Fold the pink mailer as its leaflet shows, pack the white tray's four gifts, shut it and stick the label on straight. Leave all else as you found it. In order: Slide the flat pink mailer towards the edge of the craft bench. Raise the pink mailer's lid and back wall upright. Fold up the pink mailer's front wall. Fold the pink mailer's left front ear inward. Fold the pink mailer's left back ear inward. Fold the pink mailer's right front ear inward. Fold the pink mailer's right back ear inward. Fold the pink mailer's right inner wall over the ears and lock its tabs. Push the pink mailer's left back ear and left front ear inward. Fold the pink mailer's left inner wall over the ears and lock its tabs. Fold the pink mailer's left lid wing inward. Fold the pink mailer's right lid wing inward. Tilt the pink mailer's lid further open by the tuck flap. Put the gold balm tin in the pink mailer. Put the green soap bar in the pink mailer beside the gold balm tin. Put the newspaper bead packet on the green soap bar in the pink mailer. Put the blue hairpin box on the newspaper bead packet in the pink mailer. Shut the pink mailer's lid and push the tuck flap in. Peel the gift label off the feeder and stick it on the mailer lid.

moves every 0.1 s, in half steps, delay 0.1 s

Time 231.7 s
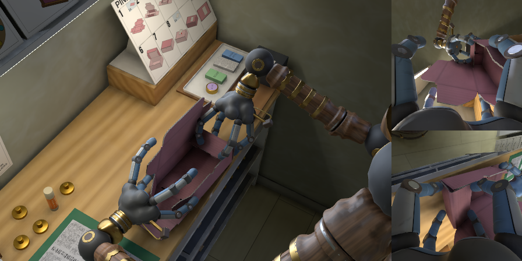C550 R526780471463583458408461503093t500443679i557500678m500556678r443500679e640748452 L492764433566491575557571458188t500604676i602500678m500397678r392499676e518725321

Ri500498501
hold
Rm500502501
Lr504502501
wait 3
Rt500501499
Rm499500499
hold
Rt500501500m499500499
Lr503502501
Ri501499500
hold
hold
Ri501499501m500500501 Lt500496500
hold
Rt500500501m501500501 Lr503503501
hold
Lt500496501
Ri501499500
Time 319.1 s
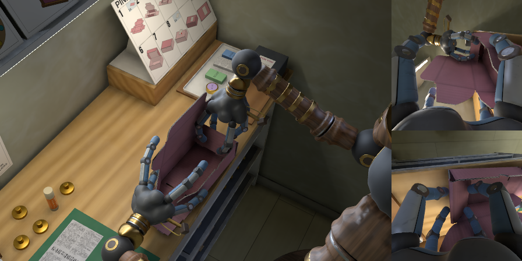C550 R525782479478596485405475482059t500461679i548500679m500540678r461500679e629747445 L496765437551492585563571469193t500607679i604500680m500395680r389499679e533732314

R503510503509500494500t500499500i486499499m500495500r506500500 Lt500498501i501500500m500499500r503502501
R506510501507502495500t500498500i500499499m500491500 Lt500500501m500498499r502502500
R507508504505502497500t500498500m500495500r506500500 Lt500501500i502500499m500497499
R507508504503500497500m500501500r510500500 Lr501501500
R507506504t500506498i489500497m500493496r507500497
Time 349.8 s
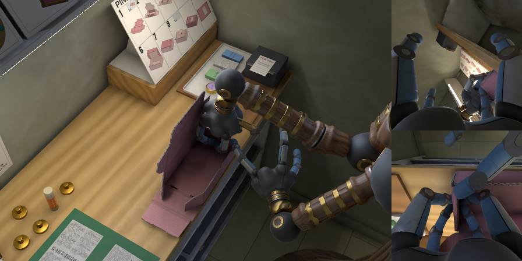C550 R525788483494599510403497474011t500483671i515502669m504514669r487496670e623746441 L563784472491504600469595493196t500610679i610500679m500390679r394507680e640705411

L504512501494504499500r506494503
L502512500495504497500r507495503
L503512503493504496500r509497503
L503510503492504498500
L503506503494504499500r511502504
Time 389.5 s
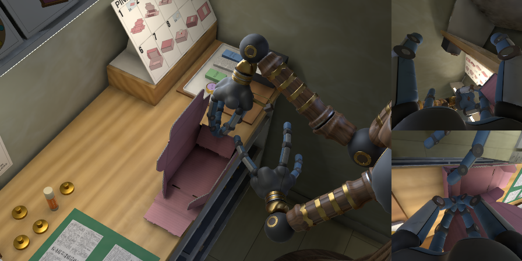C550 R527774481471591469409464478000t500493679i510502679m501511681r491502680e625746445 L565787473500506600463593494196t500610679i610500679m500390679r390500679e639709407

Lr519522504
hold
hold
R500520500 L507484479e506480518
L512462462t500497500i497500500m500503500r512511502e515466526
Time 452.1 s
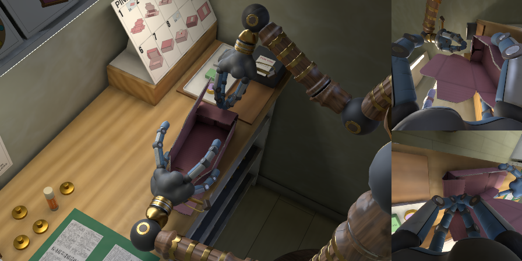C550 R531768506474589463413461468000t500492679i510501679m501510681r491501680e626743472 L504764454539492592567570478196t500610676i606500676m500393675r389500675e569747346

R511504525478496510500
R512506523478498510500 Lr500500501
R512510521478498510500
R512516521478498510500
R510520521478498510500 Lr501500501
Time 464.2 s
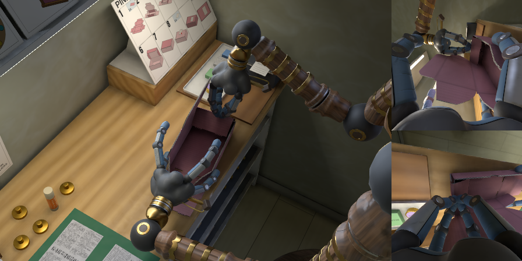C550 R529773500482597485410478464000t500492679i510501679m501510681r491501680e626744467 L504764454539492592567570478196t500611676i606500676m500393675r389500675e569747346

R500510492502500498500
R500512492504500499500
R499514494505500497500
R499516494503500497500 Lr503501501
R499518494502500498500
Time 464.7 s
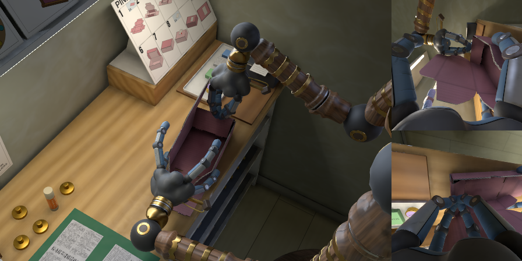C550 R528774499484598488409480463000t500492679i510501679m501511681r491502680e626744466 L504764453539492592567571478196t500611676i606500676m500393675r388500675e569747346

R500522492502500498500 Lt500499500
R500524492503500497500
R500528492
R499530494
R499530494498500500500r536498473
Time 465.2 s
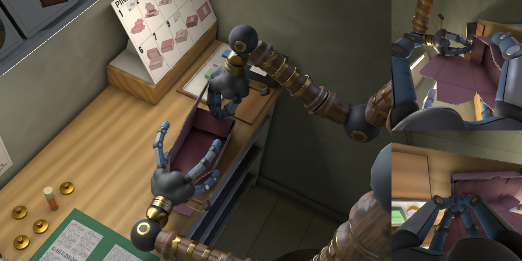C550 R528774499485599492409483463000t500492679i510501679m501511681r491502680e626744466 L504764453539492592567571478196t500611676i606500676m500393675r388500675e568747346

Rt500524484 Lt500499501r504501502
hold
hold
hold
Lt500499500
Lr505501501
hold
hold
hold
Lt500499500
Lt500499500
Lt500499500
hold
hold
hold
hold
Lt500499501
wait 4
Lt500499500
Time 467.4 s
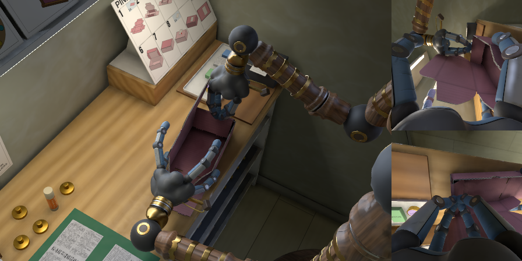C550 R528774499485599493409483463000t500492679i510501679m501511681r491502680e626744466 L504764453539492592567571478196t500611676i606500676m500393675r389500675e568747346

hold
hold
hold
hold
Lr505501502
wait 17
R500534492498500500500
R500536490500500498500
R499540487 Lr505501503
R500538492498500498500 Lt500502499
R500542492498500498500 Lt500503498
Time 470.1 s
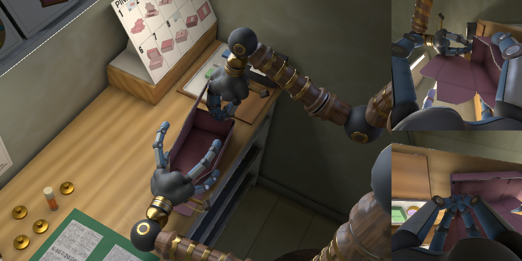C550 R528774499485599495409484463000t500493679i510501679m501511681r492502680e626745465 L504764453539492592567571478196t500611676i606500676m500393675r389500676e568747346

R500544492498500498500 Lt500504498
Lt500502499r505501501
R500544492 Lt500499501
Lt500497502
Lt500496503r503501501
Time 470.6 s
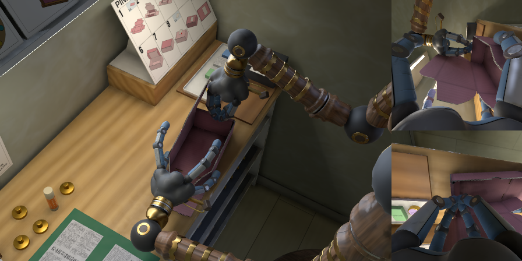C550 R528774498486599497408485463000t500493679i510501679m501511681r492502680e626745465 L504764453539492592567571478196t500613675i606500676m500393675r390500676e568747346

Lt500496503
Lt500496502r503501501
Lt500496501r503501500
hold
Lt500496501
hold
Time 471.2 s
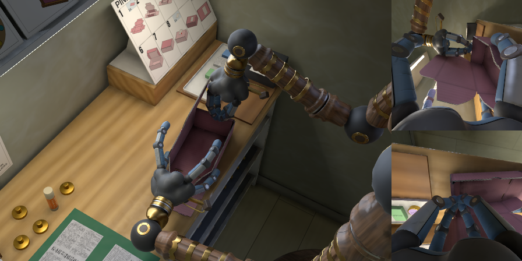C550 R528774499486599497408485463000t500493679i510501679m501511681r492503680e626745465 L504764453539492592567571478196t500609677i606500676m500393675r390499675e568747346

Lr502502501
hold
Lt500496501
hold
hold
Lt500498501
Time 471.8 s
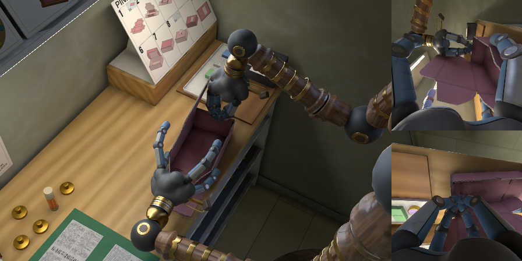C550 R528774499486599497408486463000t500493679i510501679m501511681r492503680e626745465 L504764453539492592567571478195t500608678i606500676m500393675r389499675e568747346

hold
hold
Lt500496502
hold
Lt500495502
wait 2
Lt500496502r502502502
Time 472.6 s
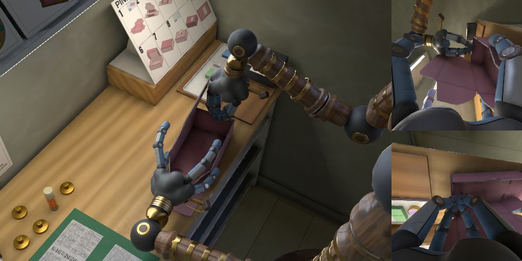C550 R528774499486599497408486463000t500493679i510501679m501511681r492503680e626745465 L504764453539492592567571478194t500606679i606500676m500393675r389500675e568747346

hold
Lt500497501
Lr502502501
Lt500498501
Lt500498500r502502500
Lt500499500
hold
hold
hold
hold
Lr502502500
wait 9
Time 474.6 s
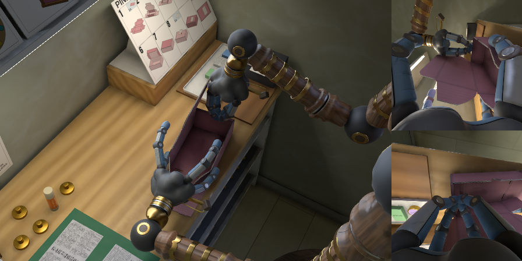C550 R528774498486599497408485463000t500493678i510501679m501511681r492503680e626745465 L504764453539491592567571478193t500606679i606500676m500393675r389500675e568747346

Lt500499500
Lr501502501
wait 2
L498500500t500489503i491500500m500508500r512501506
L497496495t500494503i497500500m500503500r508501504
L496494491t500502499i505500499m500495499r501501500
L493494484t500511495i514500499m500486499r493502495
L488496469t500517491i513500500m500487500r484502491
L484498458t500516492i511500498m500490498r479502488
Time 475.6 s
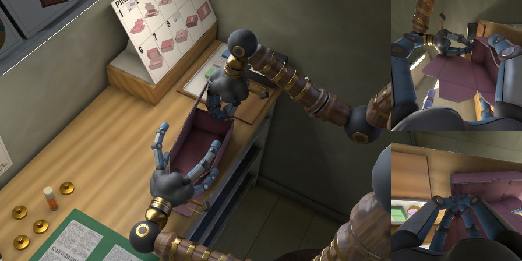C550 R528774498486599496408485463000t500493678i510501679m501511681r492503680e626745465 L503763451539491592567571478196t500607679i608500675m500390675r388500676e568747346

L480500451i510500495m500491495r487500492
L477500444t500505498i508500495r495499497
L479498442t500501499r501499501
L483494445t500490506i496500502m500503502r503499502
L488494459t500492505i494500504r505499504
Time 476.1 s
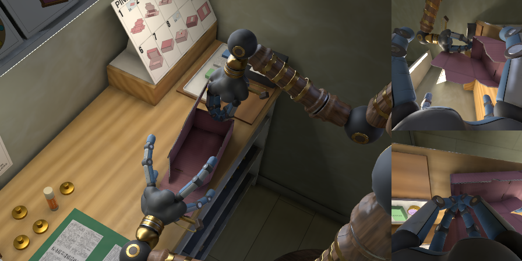C550 R528774498486599496408485463000t500493678i510501679m501511681r492503680e626745465 L498763437538491592568570478196t500624670i624500670m500376670r371501666e568747344

L494494472t500496503m500505504r505500504
L499494487495502503500t500499501i496500503m500505503r505500504
L502496498491500504500i495500503m500505503r505500504
L502494500489500504500t500498501i495500503m500505503r506500504
L502494502489500506500t500498501i495500503m500504503r506500504
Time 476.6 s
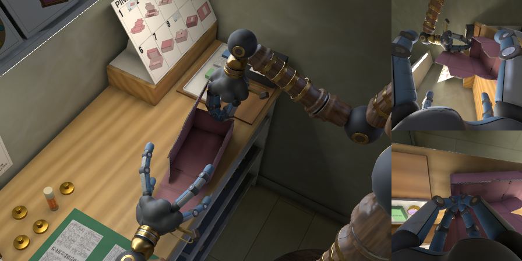C550 R528774498486599497408485463000t500493678i510501679m501511681r492503680e626745465 L497761429539495592566571476196t500616676i616500675m500383674r378500671e569747344

L502496502489500506500t500498502i495500503m500504503r506500504
L503496503489500504500t500498501i495500502m500506503r505500503
L503496503489500504500t500497502i494500501m500507502r506500503
L503494503489500506500t500497501i495500500m500507501r506500503
L503494503489502506500t500497501i495500500m500505500r505500502
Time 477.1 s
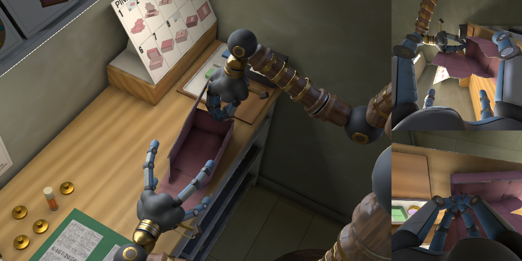C550 R528774498486599497408485463000t500493678i510501679m501511681r492503680e626745465 L497760429538507592563571468196t500612678i608500679m500391679r386500677e571748345

L503496503489502504500t500496501i495500500m500504500r505500502
L503496505489500504500t500496501i495500500m500504500r504500501
L505494505489500506500t500496500i495500500m500504500r506500500
L507494506489500506500t500496500i496500500m500504500
L505494507489500504500t500496500i496500500m500504500r504500500
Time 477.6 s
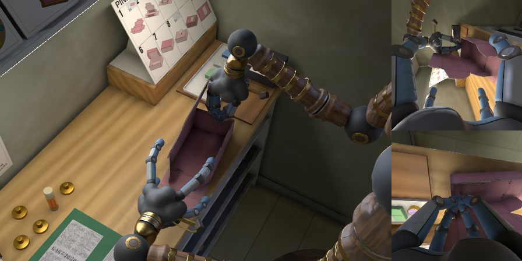C550 R528774498486599497408485463000t500493678i510501679m501511681r492503680e626745465 L498759430538519590559570460188t500606679i599500679m500399679r394500679e573748345

L504494509489500504500t500496500i496500500m500504500r505500500
L506496509489500504500t500496500i496500500m500504500r505500500
L506496509489500506500t500496500i496500500m500504500r504500500
L506496511489500506500t500496500i496500500m500504500r504500500
L506496511489500504500t500496500i496500500m500504500r504500500
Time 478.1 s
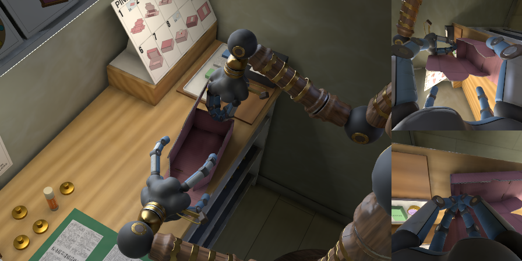C550 R528774498486599496408485463000t500493678i510501679m501511681r492503680e626745465 L500757431537530588556568453174t500599679i593500679m500405679r402500679e574748346

L506496511489500504500t500496500i495500500m500504500r504500500
L504496509t500497500i495500500m500504500r504500500
Lt500497500i495500500m500504500r504500500
Lt500497500i495500500m500504500r504500500
Lt500496500i495500500m500504500r505500500
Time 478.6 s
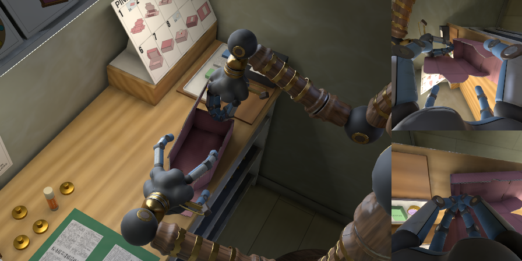C550 R528774498486599496408485463000t500493678i510501679m501511681r492503680e626745465 L501757433536538585554566448161t500592679i586500679m500412679r408500679e574748347

Lt500496500i495500500m500504500r505500500
Lt500496500i495500500m500504500r505500500
L500504502t500496500i495500500m500504500r505500500
L499504504t500496500i495500500m500504500r505500500
Lt500496500i495500500m500505500r505500500
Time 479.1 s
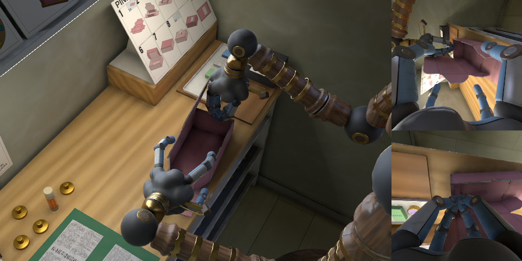C550 R528774498486599496408485463000t500493678i510501679m501511681r492503680e626745465 L501757433536537585555566448149t500586679i578500679m500417679r416500679e574748347

Lt500496500i495500500m500505500r505500500
Lt500496500i495500500m500505500r505500500
Lt500496500i495500500m500505500r505500500
Lt500496500i495500500m500505500r505500500
Lt500496500i495500500m500505500r505500500
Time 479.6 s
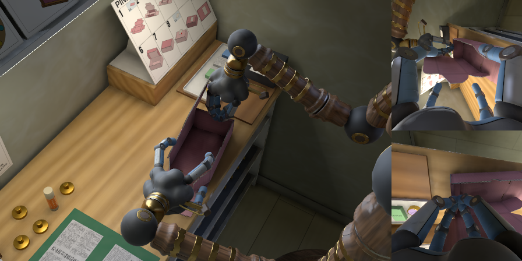C550 R528774498486599496408485463000t500493678i510501679m501511681r492503680e626745465 L501757433536537585555566448136t500580679i571500679m500425679r423500679e574748347

Lt500496500i495500500m500505500r505500500
Lt500496500i495500500m500505500r505500500
Lt500496500i495500500m500505500r505500500
Lt500496500i495500500m500505500r505500500
Lt500496500i495500500m500505500r505500500
Lt500495500i495500500m500505500r505500500
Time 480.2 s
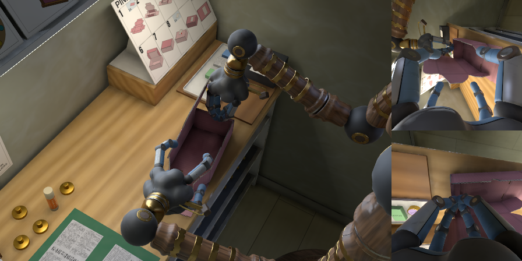C550 R528774498486599496408485463000t500493678i510501679m501511681r492503680e626745465 L501757433536537585555566448121t500573679i563500679m500433679r431500679e574748347

Lt500495500i495500500m500505500r505500500
Lt500495500i495500500m500505500r505500500
Lt500495500i495500500m500505500r505500500
Lt500495500i495500500m500505500r505500500
Lt500494500i495500500m500505500r505500500
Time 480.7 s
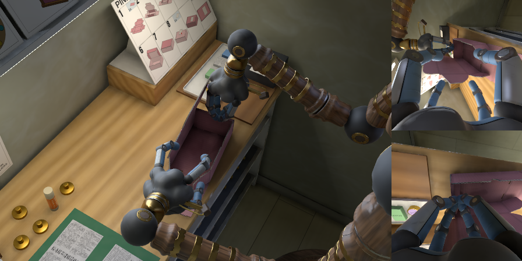C550 R528774498486599496408485463000t500493678i510501679m501511681r492503680e626745465 L501757433536537585555566448106t500565679i556500679m500440679r438500679e574748347

Lt500494500i495500500m500505500r505500500
Lt500494500i495500500m500506500r505500500
Lt500494500i495500500m500506500r505500500
Lt500494500i495500500m500506500r505500500
Lt500494500i495500500m500506500r505500500
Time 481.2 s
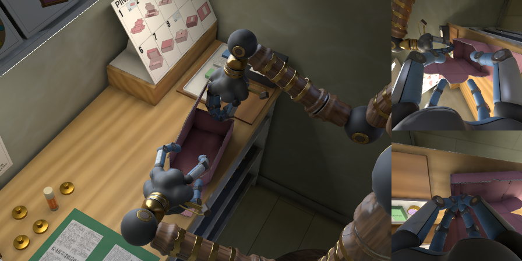C550 R528774498486599496408485463000t500493678i510501679m501511681r492503680e626745465 L501757433536537585555566448089t500556679i549500679m500448679r445500679e574748347

Lt500494500i495500500m500506500r505500500
Lt500494500i495500500m500506500r505500500
Lt500494500i495500500m500506500r505500500
Lt500494500i495500500m500506500r505500500
Lt500494500i495500500m500506500r505500500
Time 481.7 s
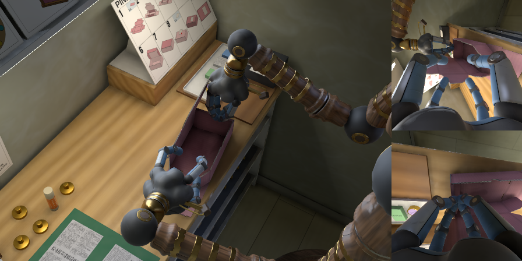C550 R528774498486599496408485463000t500493678i510501679m501511681r492503680e626745465 L501757433536537585555566448071t500546679i541500679m500457679r453500679e574748347

Lt500494500i495500500m500506500r505500500
Lt500494500i495500500m500506500r505500500
Lt500494500i495500500m500506500r505500500
Lt500494500i495500500m500506500r505500500
Lt500494500i495500500m500506500r505500500
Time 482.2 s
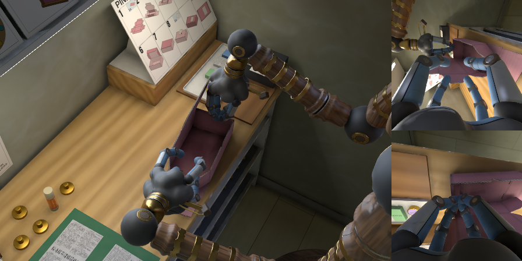C550 R528774498486599496408485463000t500493678i510501679m501511681r492503680e626745465 L501757433536537585555566448052t500537679i534500679m500465679r460500679e574748347

Lt500494500i495500500m500506500r505500500
Lt500494500i494500500m500506500r505500500
Lt500494500i494500500m500506500r505500500
Lt500494500i494500500m500506500r505500500
Lt500494500i494500500m500506500r505500500
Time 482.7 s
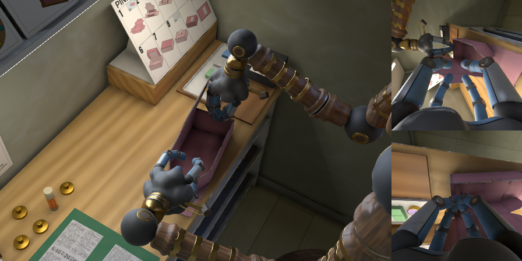C550 R528774498486599496408485463000t500493678i510501679m501511681r492503680e626745465 L501757433536537585555566448034t500527679i526500679m500474680r467500679e574748347

Lt500494499i494500499m500507499r506500499
Lt500494499i494500499m500507499r506500499
Lt500494500i494500500m500506500r505500500
Lt500495500i495500500m500505500r504500500
Lt500495500i495500500m500506500r504500500
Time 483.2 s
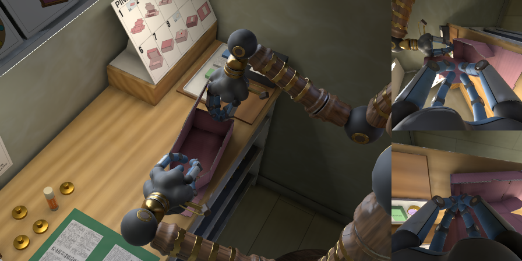C550 R528774498486599496408485463000t500493678i510501679m501511681r492503680e626745465 L501757433536537585555566448015t500518679i518500679m500483679r475500679e574748347

Lt500495500i494500500m500506499r505500500
Lt500495500i495500500m500506499r505500500
Lt500495500i494500499m500506499r505500500
Lt500494499i493500499r505500500
L509502516496498501500r505500500
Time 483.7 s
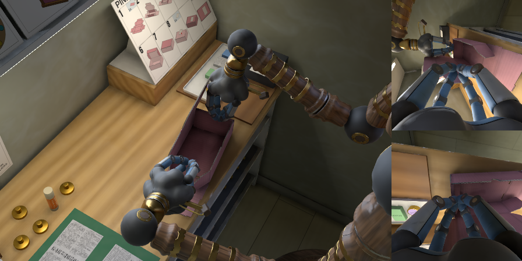C550 R528774498486599496408485463000t500493678i510501679m501511681r492503680e626745465 L501757433536537585555566448002t500511680i512500680m499490680r482500679e574748347

L525504538491496504500m501504499r505500500
L536506553487492505500r506500499
L537506555487490505500r507500499
L535506555487492503500r508500499e540500525
L531508556487492503500r508500498
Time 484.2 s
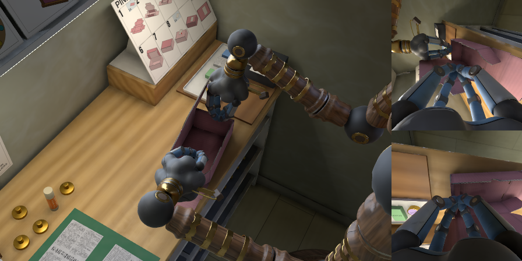C550 R528774498486599496408485463000t500493678i510502679m502511681r492503679e626745465 L508758443531546584555563445000t500510680i512499682m499490681r486500681e581748350

L525510554489490506500t500491495i486501492m501513493r511500493
L525514554491492504500t500485491i477501486m501522487r520499487
L523518554493492503500t500477485i465501476m501533477r531499477
L519524557493490503500t500474482i461500471m501536472r535499473
L516530559493490503500m501536472r535499474
